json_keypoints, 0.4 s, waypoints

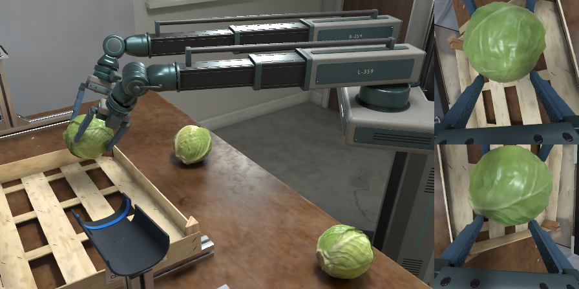R 882 319 173, 21 53 -82, 73 48 49, 80. L 818 418 174, 58 -2 -82, -73 -47 -50, 80. Camera 309 1359 752, 15 -85 -50, -98 -19 1
{"right": {"points": [856.5, 255.1, 271.7, 845.4, 294.6, 148.3, 918.0, 342.6, 197.7]}, "left": {"points": [749.4, 421.2, 272.3, 782.1, 394.6, 149.3, 854.7, 442.0, 199.1]}}

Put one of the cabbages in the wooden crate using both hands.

{"right": {"points": [854.7, 262.0, 254.8, 842.9, 305.9, 133.0, 916.8, 351.0, 183.1]}, "left": {"points": [749.6, 419.6, 257.5, 782.6, 389.6, 135.4, 856.4, 435.4, 185.0]}}
